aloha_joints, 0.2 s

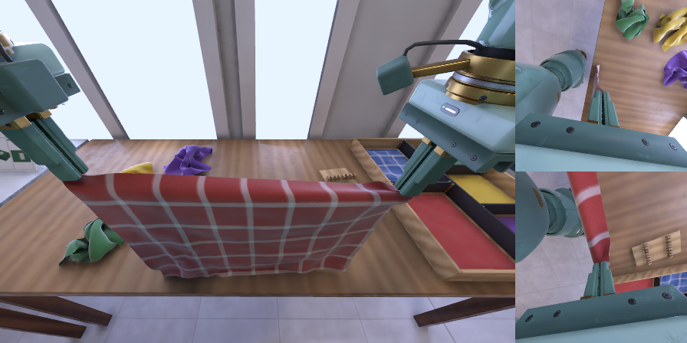R joints 149 53 -102 125 -92 118 -59, 361 -211 321, 0 0 -100, 100 1 0, 2. L joints 152 55 -100 121 -95 128 -68, 357 233 355, 0 0 -100, 100 1 0, 2. Torso joints 236. Base. Head 0 42. Camera 194 0 496, 74 0 -67, 0 -100 0
[2.658, 0.964, -1.744, 2.111, -1.662, 2.235, -1.179, 0.02, 2.605, 0.923, -1.774, 2.182, -1.604, 2.051, -1.025, 0.02, 0.236, 0.000, 0.000, 0.000, 0.000, 0.732]

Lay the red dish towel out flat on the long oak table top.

[2.608, 0.954, -1.767, 2.090, -1.696, 2.189, -1.183, 0.00, 2.554, 0.916, -1.803, 2.163, -1.646, 2.007, -1.031, 0.00, 0.236, 0.000, 0.000, 0.000, 0.002, 0.733]
